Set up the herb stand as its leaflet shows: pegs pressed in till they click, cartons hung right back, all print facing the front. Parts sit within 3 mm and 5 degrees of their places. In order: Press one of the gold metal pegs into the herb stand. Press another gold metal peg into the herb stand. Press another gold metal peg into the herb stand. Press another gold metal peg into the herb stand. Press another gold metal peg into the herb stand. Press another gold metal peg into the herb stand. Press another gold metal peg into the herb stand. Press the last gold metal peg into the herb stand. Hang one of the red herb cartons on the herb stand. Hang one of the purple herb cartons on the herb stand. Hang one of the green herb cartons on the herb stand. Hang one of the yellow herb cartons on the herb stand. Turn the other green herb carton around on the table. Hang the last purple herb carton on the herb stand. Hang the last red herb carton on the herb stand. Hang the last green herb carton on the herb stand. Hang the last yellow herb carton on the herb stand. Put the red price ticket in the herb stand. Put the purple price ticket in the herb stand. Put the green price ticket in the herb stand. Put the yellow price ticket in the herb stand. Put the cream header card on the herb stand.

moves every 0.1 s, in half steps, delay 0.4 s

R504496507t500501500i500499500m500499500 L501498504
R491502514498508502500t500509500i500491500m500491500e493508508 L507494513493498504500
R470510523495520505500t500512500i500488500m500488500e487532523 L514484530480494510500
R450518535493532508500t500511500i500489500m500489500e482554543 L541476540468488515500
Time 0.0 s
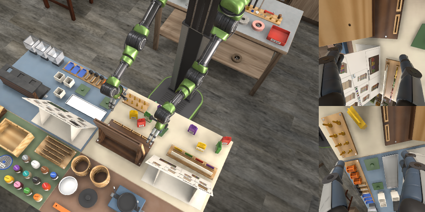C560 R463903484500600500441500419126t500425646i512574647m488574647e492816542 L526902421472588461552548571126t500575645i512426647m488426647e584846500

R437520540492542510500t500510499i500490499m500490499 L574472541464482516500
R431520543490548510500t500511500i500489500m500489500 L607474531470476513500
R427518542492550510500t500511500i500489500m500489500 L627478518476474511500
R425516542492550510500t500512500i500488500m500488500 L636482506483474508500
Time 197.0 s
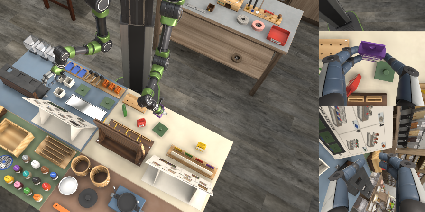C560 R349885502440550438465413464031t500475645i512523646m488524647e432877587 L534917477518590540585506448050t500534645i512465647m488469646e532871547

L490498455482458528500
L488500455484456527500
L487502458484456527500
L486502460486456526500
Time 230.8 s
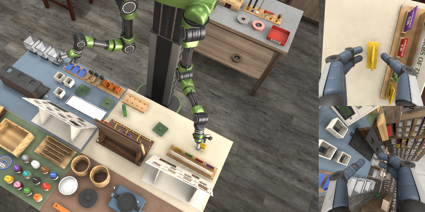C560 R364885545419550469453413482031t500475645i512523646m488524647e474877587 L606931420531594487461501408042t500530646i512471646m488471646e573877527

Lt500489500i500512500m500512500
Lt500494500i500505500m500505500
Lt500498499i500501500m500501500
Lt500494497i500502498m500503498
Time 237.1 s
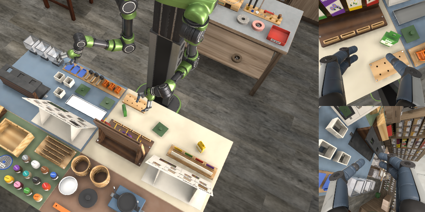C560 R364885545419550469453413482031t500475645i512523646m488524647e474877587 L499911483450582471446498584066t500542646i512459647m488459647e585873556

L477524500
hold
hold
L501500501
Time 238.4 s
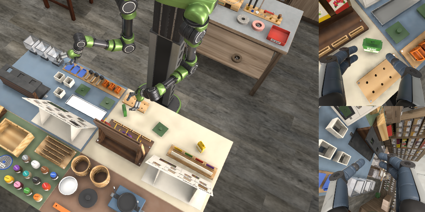C560 R363885545419550469453413482031t500475645i512523646m488524647e474877587 L482921489442579479466500594066t500542646i512459647m488459647e583875545

L479530493
L489516497
hold
hold
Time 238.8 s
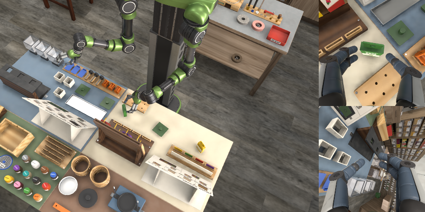C560 R363885545419550469453413482031t500475645i512523646m488524647e474877587 L477928487442579479466500594066t500542646i512459647m488459647e579876541

Lt500496500i500504500m500504500
Lt500488500i500512500m500512500
Lt500488500i500512500
Lt500497499i500502499m500502499
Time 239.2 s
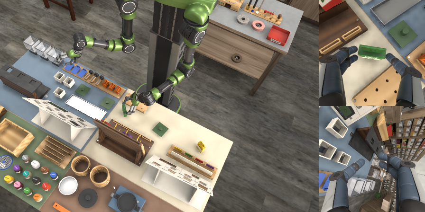C560 R363885545419550469453413482031t500475645i512523646m488524647e474877587 L475931486442579479466500594066t500542646i512459647m488459647e577876539

Lt500495499i500505499m500501499
Lt500491498i500509498m500503499
L501496501t500490498m500505499
L501478501t500489498i500513498m500507499
L503456500
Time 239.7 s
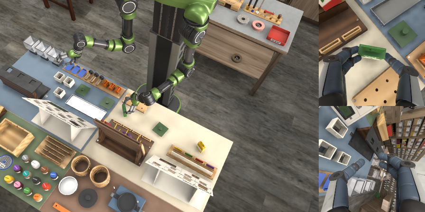C560 R363885545419550469453413482031t500475645i512523646m488524647e474877587 L475931486442579479466500594052t500535646i512464647m488468647e577876539

L506436494500494500500
L510424485501486499500
L522420459503478497500
L535418432503470497500
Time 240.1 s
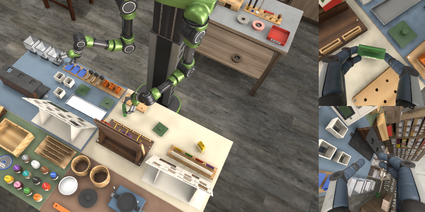C560 R363885545419550469453413482031t500475645i512523646m488524647e474877587 L475930486442579479466500594050t500533645i512464647m488469646e577876539

L548422409503464497500
L556428394501462496500
L561434387501462496500
L562436386501462496500
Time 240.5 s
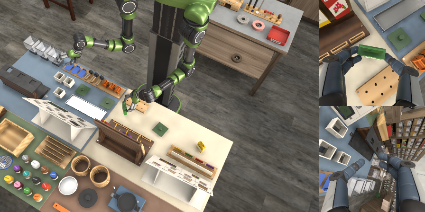C560 R363885545419550469453413482031t500475645i512523646m488524647e474877587 L476920484444579476461500592050t500533645i512464647m488469646e578876540

L560434387501462496500
L559432389501462496500
L560430390501462496500
L560428390501462496500
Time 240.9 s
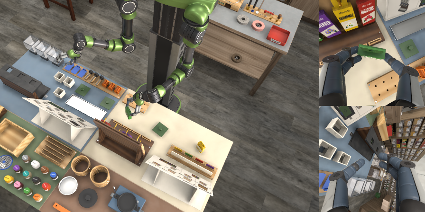C560 R363885545419550469453413482031t500475645i512523646m488524647e474877587 L484908468451581468444499583050t500533645i512464647m488469646e575877539

L560428390500462497500
L559432389501462496500
L549442390501462496500
L534456391501462496500
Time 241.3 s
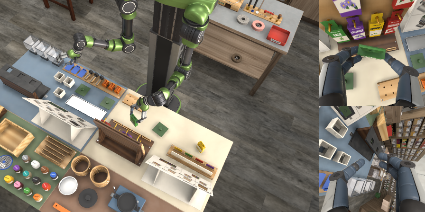C560 R363885545419550469453413482031t500475645i512523646m488524647e474877587 L494898450460582460428499570050t500533645i512464647m488469646e571877533

L511476405500470497500
L492490424
L486500452
L489500474
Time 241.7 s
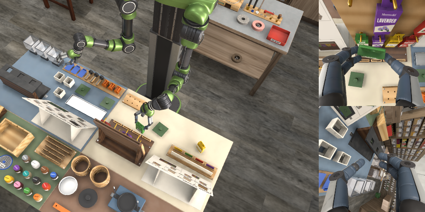C560 R364885545419550469453413482031t500475645i512523646m488524647e474877587 L504888433470583453415500553050t500533645i512464647m488469646e566876522

L494500491499498501500
hold
hold
hold
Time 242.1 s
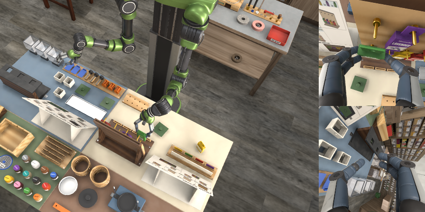C560 R364885544419550469453413482031t500475645i512523646m488524647e474877587 L505885419478584451409501542050t500533645i512464647m488469646e562874512

hold
L497498497503496497500
L492498491506494494500
L489500486
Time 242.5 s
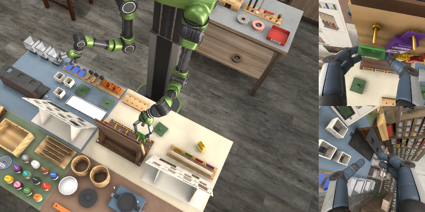C560 R364885545419550469453413482031t500475645i512523646m488524647e474877587 L504885418478584450409500541050t500533645i512464647m488469646e562874511

L487502481
L489502480
L489502480t500492499i500510499m500504500
Lt500497500i500503500m500501500
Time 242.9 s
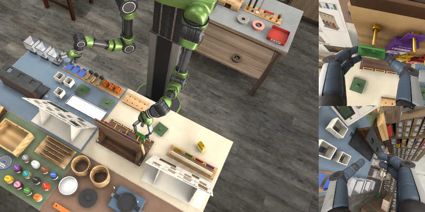C560 R364885545419550469453413482031t500475645i512523646m488524647e474877587 L503885417480585451408501539050t500533645i512464647m488469646e561873510

L496500493t500501500i500499500m500499500
Lt500502500i500498500m500498500
Lt500503500i500497500m500496500
Lt500504500i500497500m500496500
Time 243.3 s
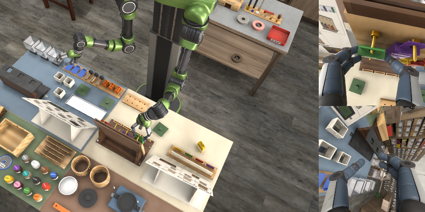C560 R363885545419550469453413482031t500475645i512523646m488524647e474877587 L501886413481586452408502539050t500534645i512464647m488469646e560872507

Lt500503500
Li500501500m500496500
L504498504t500501500
L514494523t500501500
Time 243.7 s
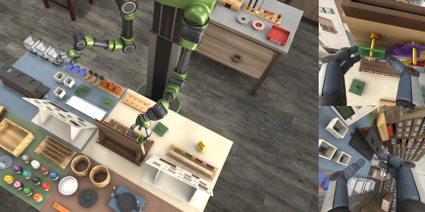C560 R364885545419550469453413482031t500475645i512523646m488524647e474877587 L501886413481585452408502539056t500536645i512461647m488466646e559872506

L522490540500498500500t500496500i500504499m500504500
L521488538500492500500t500495500i500505499
L514488526499488499500t500495500i500505500m500505500
L504492510t500496500i500505500m500505500
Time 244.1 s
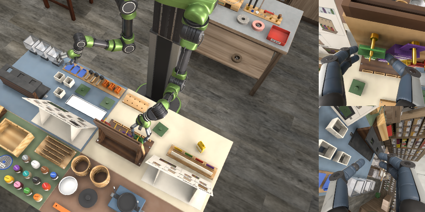C560 R364885545419550469453413482031t500475645i512523646m488524647e474877587 L501886413481585452408502539060t500539645i512461647m488462646e559872506

Lt500499500i500501500m500501500
L500498500500496500500t500495499i500503499m500504499
Lt500498500i500501500m500501500
Lt500495500i500504500m500504500
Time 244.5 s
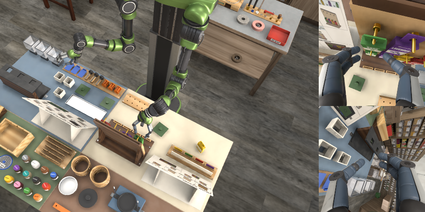C560 R364885545419550469453413482031t500475645i512523646m488524647e474877587 L503884418483585451406502535051t500534645i512466646m488467646e561873511

R503498503 L503498503500500500500t500496501i500504501m500504501
Lt500496500i500504500m500504500
Lt500497500i500505500m500505500
Li500502500m500502500
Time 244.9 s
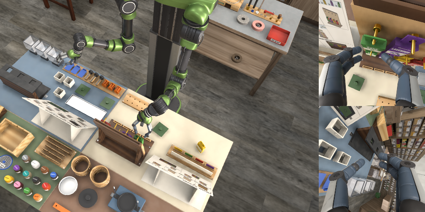C560 R363885544419550469453413482031t500475645i512523646m488524647e474877587 L503884418485585450406502533045t500531645i512468646m488470646e561873511

Lt500494498i500504499m500504499
Lt500499500i500501500m500501500
Lt500496499i500504499m500504499
L499500493t500502501i500501500m500500501
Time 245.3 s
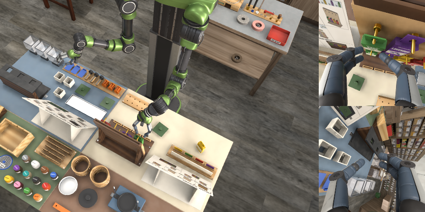C560 R364885545419550469453413482031t500475645i512523646m488524647e474877587 L503884418485585450406502533035t500526645i512474646m488474647e561873511

L493502484
L490504476
L489504474
L492502480
L494502486i500500501
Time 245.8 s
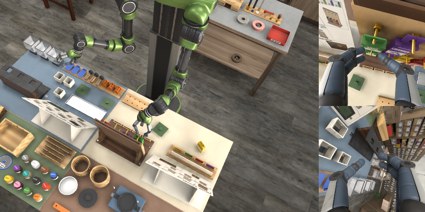C560 R364885545419550469453413482031t500475645i512523646m488524647e474877587 L503884418485585450406503533029t500523645i512477646m488477646e561873511

hold
hold
hold
hold
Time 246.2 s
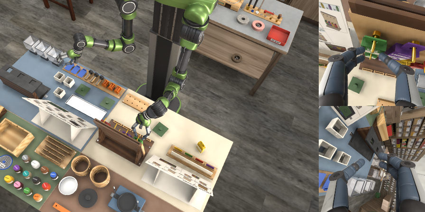C560 R364885545419550469453413482031t500475645i512523646m488524647e474877587 L502885414485585450406502533032t500525645i512476646m488476647e559872508

hold
L507496513
L515490527t500505501i500496500m500496500
L526474541496504499500t500513500i500487499m500488499
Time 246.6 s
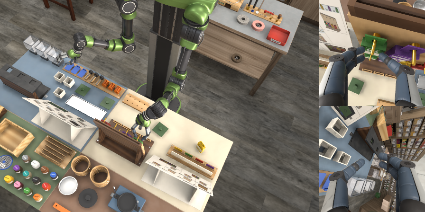C560 R364885545419550469453413482031t500475645i512523646m488524647e474877587 L501885413485585450406502533032t500525645i512476647m488476647e559872507

L536452543489508497500t500517500i500483500m500484500
L538428527480516494500
L538414505472524491500i500493500
L538412485466528486500t500502500
L540420472465530481500
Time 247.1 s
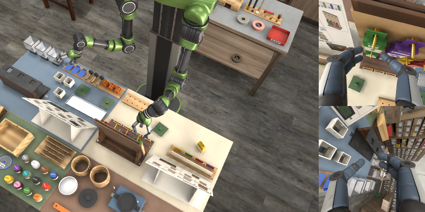C560 R363885544419550469453413482031t500475645i512523646m488524647e474877587 L503883417485585450406503534047t500533646i512469647m488469647e560873509

L541432465463530480500
L543446461463532477500
L544460457465532476500
L544470454463530474500
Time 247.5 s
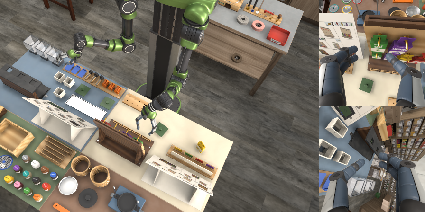C560 R364885545419550469453413482031t500475645i512523646m488524647e474877587 L509870418482577439411514544066t500542646i512459647m488460647e562873510

L543480447466530474500
L542490445468530473500
L542496442469532471500
L542500442469532471500
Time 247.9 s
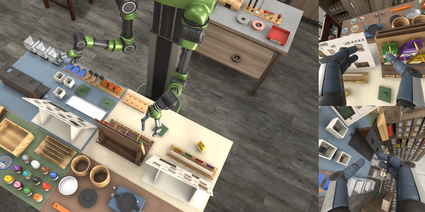C560 R364885545419550469453413482031t500475645i512523646m488524647e474877587 L516862411480567428423534554066t500542646i512459647m488460647e562872506

L542504440471534470500
L542506442471534470500
L542508442472534469500
L542510445475534469500
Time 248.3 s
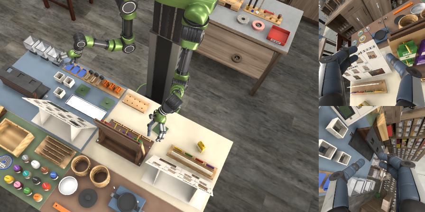C560 R364885545419550469453413482031t500475645i512523646m488524647e474877587 L522860402476557421439555558066t500542646i512459647m488460647e563871503

L540510447476534467500
L540510449476534467500
L539508454479536467500
L540510458479536467500
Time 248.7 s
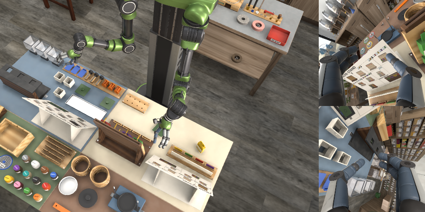C560 R364885545419550469453413482031t500475645i512523646m488524647e474877587 L529861392470549418461572557066t500542646i512459647m488460647e565870499

L539508462482536467500
L540508464483536466500
L537504466483538466500
L538504471485538464500
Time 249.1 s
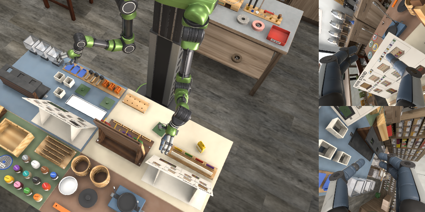C560 R364885545419550469453413482031t500475645i512523646m488524647e474877587 L535862384462545419486584553066t500542646i512459647m488460647e566868494

L538504474486538466500
L540504478489538466500
L540502481490538465500
L538502485492538463500
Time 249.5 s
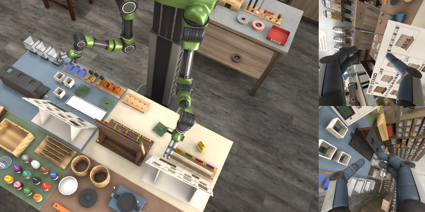C560 R364885545419550469453413482031t500475645i512523646m488524647e474877587 L541864378454546424512588545066t500542646i512459647m488460647e568865489

L538500490493538465500
L537500492495536466500
L527500496497526475500
L516498499
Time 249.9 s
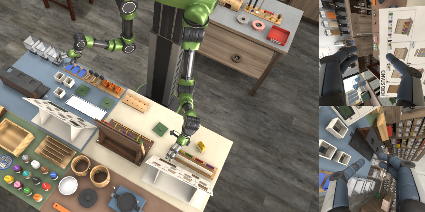C560 R364885545419550469453413482031t500475645i512523646m488524647e474877587 L547865375448551431537586535066t500542646i512459647m488460647e570862484

L506498503500506494500
hold
hold
hold
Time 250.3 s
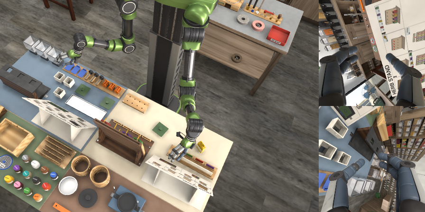C560 R364885545419550469453413482031t500475645i512523646m488524647e474877587 L552865373445558440557579524066t500542646i512459647m488460647e572860479

L513500502500512489500
L524502502500524477500
L535502502500534469500
L538504505503538466500
L540504509505538465500
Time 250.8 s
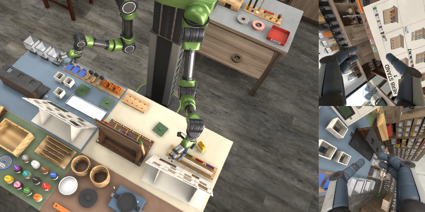C560 R364885545419550469453413482031t500475645i512523646m488524647e474877587 L552865373445559441559578523066t500542646i512459647m488460647e572859479

L539506512506538463500
L539508517507538465500
L539510520510538465500
L538514524512538466500
